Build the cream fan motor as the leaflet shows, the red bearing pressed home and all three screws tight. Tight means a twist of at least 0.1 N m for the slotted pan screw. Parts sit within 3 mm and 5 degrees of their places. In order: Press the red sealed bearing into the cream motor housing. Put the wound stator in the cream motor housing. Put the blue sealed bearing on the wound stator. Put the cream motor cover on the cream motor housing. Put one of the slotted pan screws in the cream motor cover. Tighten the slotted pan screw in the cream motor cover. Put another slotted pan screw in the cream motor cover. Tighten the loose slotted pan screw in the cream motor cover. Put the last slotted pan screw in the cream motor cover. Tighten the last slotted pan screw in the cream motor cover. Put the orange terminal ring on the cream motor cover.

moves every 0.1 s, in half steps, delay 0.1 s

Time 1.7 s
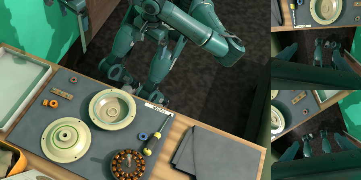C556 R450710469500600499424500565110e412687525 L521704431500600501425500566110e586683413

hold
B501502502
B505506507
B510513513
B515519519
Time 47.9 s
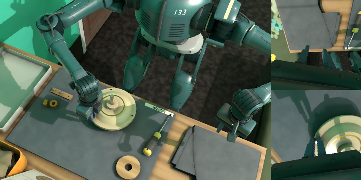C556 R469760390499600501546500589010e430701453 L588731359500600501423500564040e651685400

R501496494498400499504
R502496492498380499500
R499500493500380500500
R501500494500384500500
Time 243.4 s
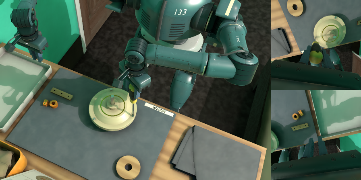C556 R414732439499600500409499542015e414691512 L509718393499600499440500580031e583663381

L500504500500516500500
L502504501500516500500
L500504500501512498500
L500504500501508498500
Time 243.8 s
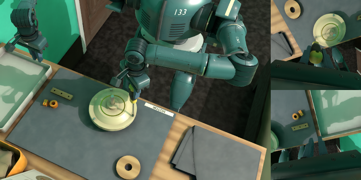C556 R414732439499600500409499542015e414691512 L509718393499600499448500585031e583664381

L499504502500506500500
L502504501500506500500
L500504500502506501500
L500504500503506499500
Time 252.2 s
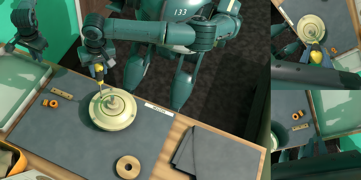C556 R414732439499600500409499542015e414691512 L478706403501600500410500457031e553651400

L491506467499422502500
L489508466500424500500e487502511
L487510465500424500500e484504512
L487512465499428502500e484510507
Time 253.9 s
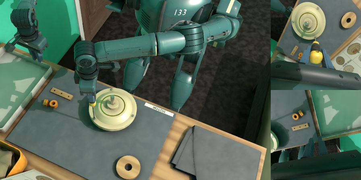C556 R414732439499600500409499542015e414691512 L473717388501600500498500400031e547657402

L499502502
hold
hold
hold
L500498500500502500500
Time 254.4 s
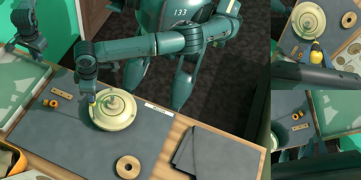C556 R414732439499600500409499542015e414691512 L473718389501600500497500400031e547658402

L498498499500506500500
hold
L500500500
L500502500
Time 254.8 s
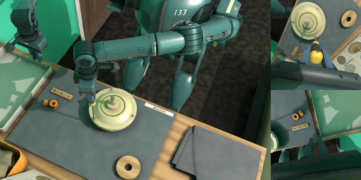C556 R414732439499600500409499542015e414691512 L473718389501600500495500400031e546658402

L500502500
L500504500
hold
L500504500
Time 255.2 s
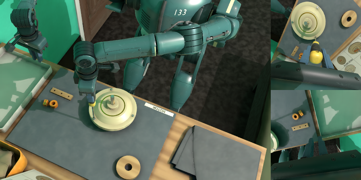C556 R414732439499600500409499542015e414691512 L473718389501600500495500400031e546658402

hold
L500502500
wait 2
L500502500500508500500
L500504500500514500500
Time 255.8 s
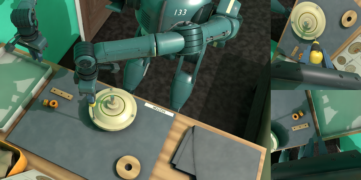C556 R414732439499600500409499542015e414691512 L473719389501600500493500400031e546658402

L500504500500514500500
L498504499500514500500
L498504499500516500500
L498504499500516500500
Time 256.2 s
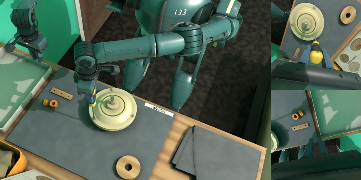C556 R414732439499600500409499542015e414691512 L473719388501600500484500401031e546659401

L499504497500516500500
L499504497500516500500
L500504500500512500500
L500504500500508500500
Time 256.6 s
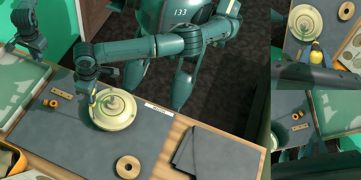C556 R414732439499600500409499542015e414691512 L473719388501600500473500404031e546659401

L498504499500508500500
hold
L500504500500506500500
L500504500499508502500
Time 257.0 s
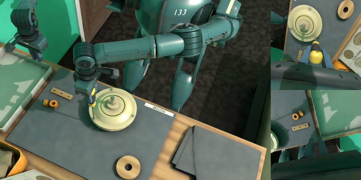C556 R414732439499600500409499542015e414691512 L473719388501600500470500405031e546660401

hold
hold
L498504499500496500500
L498502499500492500500
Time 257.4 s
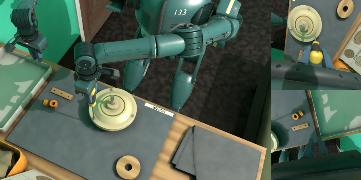C556 R414732439499600500409499542015e414691512 L473719388501600500468500405031e547659401

L500496500500494500500
L501488498
L507478492
L515472485500504500500
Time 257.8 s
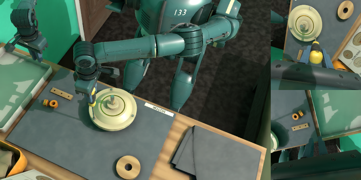C556 R414732439499600500409499542015e414691512 L473716388501600500471500404031e547659401

L529464477500514500500
L540460474500526500500
L547464478500532500500
L546472484500534500500e546476483
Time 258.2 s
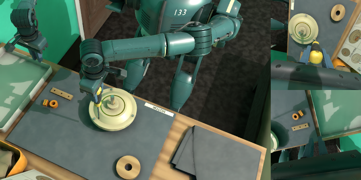C556 R414732439499600500409499542015e414691512 L480709383500600500459500409031e552655399

L544480488500536500500e543478485
L542484491501536498500
L541488496501536498500
L540490497500536500500
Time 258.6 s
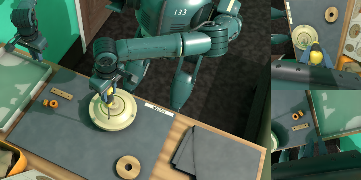C556 R414732439499600500409499542015e414691512 L490705380501600500433500426031e564651394

L540492497502536501500
L539494496502536501500
L540498495503536502500
L540498495505534503500
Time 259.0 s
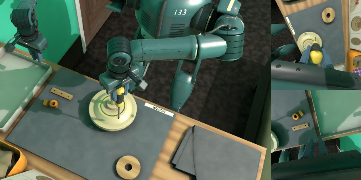C556 R414732439499600500409499542015e414691512 L498704380499600500417500444031e572650391

L541500493508534502500
L542500491508534502500
L540502490510534503500
L538506489510534503500
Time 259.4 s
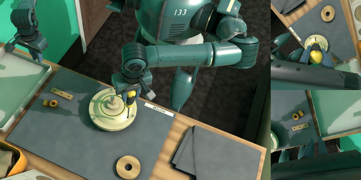C556 R414732439499600500409499542015e414691512 L507704378498600506405500467031e581652387

L534508489511534501500e527516488
L532508488513534501500e519514490
L532510488513534501500
L529512489514532499500
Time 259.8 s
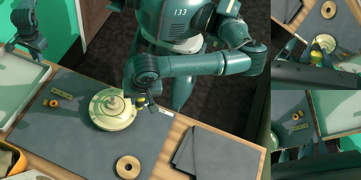C556 R414732439499600500409499542015e414691512 L514706376499599516400500493031e588656384

L527514488514532499500
L526516490517532498500
L525520491518532496500
L522524494516532495500
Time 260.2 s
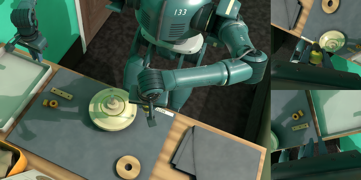C556 R414732439499600500409499542015e414691512 L520709373505596527402500518031e589661381

L520528497516530495500
L520534497520530493500
L521542500521528491500
L525552505520526488500e481522496
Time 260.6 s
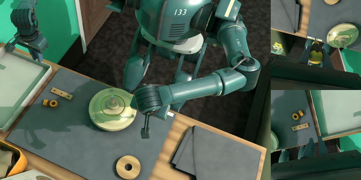C556 R414732439499600500409499542015e414691512 L525716372517591538408500540031e587668379

L531564510519518490500e493518496
L533570514517510491500e504526493
L527560513511504492500
L518544513506502497500
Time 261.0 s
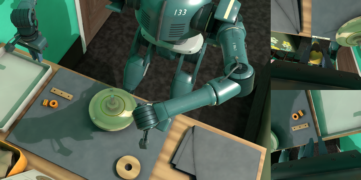C556 R414732439499600500409499542015e414691512 L531730375528583548414500550031e585674378

L513532514
L511528513
L508524511
L502522508
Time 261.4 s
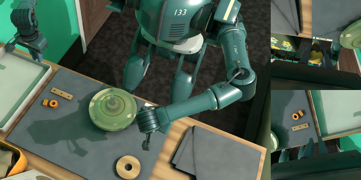C556 R414732439499600500409499542015e414691512 L534737378529582549414500551031e588678377

L497520496
L489520482497500501500
L483530472492500502500
L480538466490500506500
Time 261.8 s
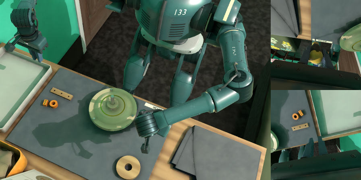C556 R414732439499600500409499542015e414691512 L533741376529582549414500551032e586680376

L480542466489500508500
L481542469489500508500
L483548470486498508500
L483548472486498508500
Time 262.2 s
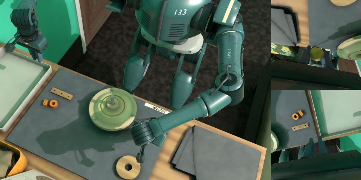C556 R414732439499600500409499542015e414691512 L529751368526586543414500551032e581685377

L485548473487500507500
L484550475487500507500
L487550479486500508500
L490548481486500508500
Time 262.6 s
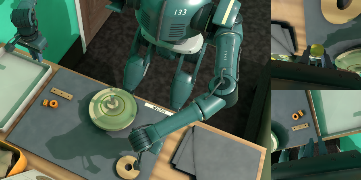C556 R414732439499600500409499542015e414691512 L526760364523590538414501551032e578689377

L493540484489500508500
L494532490492500507500
L495524493493500505500
L497520494494500503500
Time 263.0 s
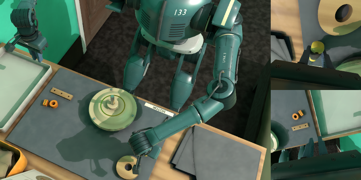C556 R414732439499600500409499542015e414691512 L525768362519593532414500551032e578694377

L497518494494500503500
L498518495494500503500
hold
hold
